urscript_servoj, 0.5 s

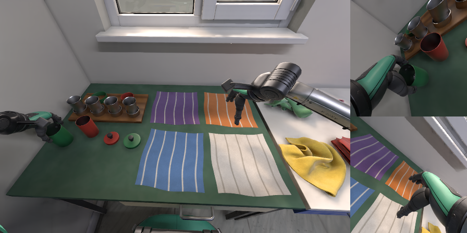R joints 56 60 -54 123 -136 79 -125, 495 -199 942, 0 0 -100, 100 0 0, 96, tips 15 -12 123, 21 106 124, 4 106 125, -13 107 122, -28 104 102. L joints -20 56 27 110 46 -61 11, 426 509 855, -3 14 -99, -99 -14 1, 59, tips 15 -11 124, 24 -87 126, 6 -85 125, -10 -41 57, -22 -41 52. Torso joints 260. Base. Camera 129 3 1310, 66 3 -75, 4 -100 0
servoj([0.9856, 1.0500, -0.9353, 2.1383, -2.3677, 1.3707, -2.1816]) # right
rq_move(0) # right
set_thumb([0.015, -0.012, 0.123]) # right
set_index([0.021, 0.106, 0.124]) # right
set_middle([0.004, 0.106, 0.125]) # right
set_ring([-0.013, 0.107, 0.122]) # right
set_little([-0.028, 0.104, 0.102]) # right
servoj([-0.3521, 0.9749, 0.4645, 1.9130, 0.7973, -1.0719, 0.1848]) # left
rq_move(97) # left
set_thumb([0.015, -0.011, 0.124]) # left
set_index([0.024, -0.087, 0.126]) # left
set_middle([0.006, -0.085, 0.125]) # left
set_ring([-0.010, -0.041, 0.057]) # left
set_little([-0.022, -0.041, 0.052]) # left
set_torso([0.260])
set_base([0.000, 0.000, 0.0000])

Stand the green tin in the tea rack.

servoj([0.9867, 1.0513, -0.9339, 2.1401, -2.3662, 1.3717, -2.1814]) # right
servoj([-0.2281, 0.8743, 0.4943, 1.9447, 0.7616, -1.2234, 0.0955]) # left
rq_move(136) # left
set_thumb([0.017, -0.040, 0.119]) # left
set_index([0.023, -0.072, 0.125]) # left
set_middle([0.006, -0.069, 0.122]) # left
set_ring([-0.010, -0.044, 0.055]) # left
set_little([-0.021, -0.041, 0.052]) # left
set_base([0.000, 0.000, 0.0002])
